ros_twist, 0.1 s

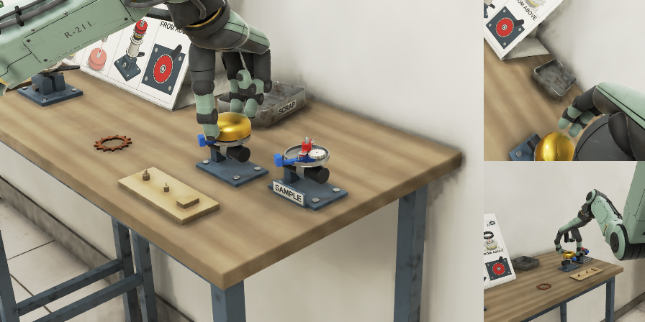R 557 -336 84, 0 -1 -100, 99 14 0, 66, tips 19 14 149, 31 99 150, 8 98 150, -13 48 79. Camera -194 -957 484, 70 56 -43, 61 -79 -5

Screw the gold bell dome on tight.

twist: {linear: {x: -0.001, y: 0.004, z: -0.004}, angular: {x: -0.01, y: 0.07, z: 1.57}}
gripper: {position: 0.066}
thumb: {thumb_x: 0.000, thumb_y: 0.000, thumb_z: 0.000}
index: {index_x: 0.000, index_y: 0.000, index_z: 0.000}
middle: {middle_x: 0.000, middle_y: 0.000, middle_z: 0.000}
ring: {ring_x: 0.000, ring_y: 0.000, ring_z: 0.000}
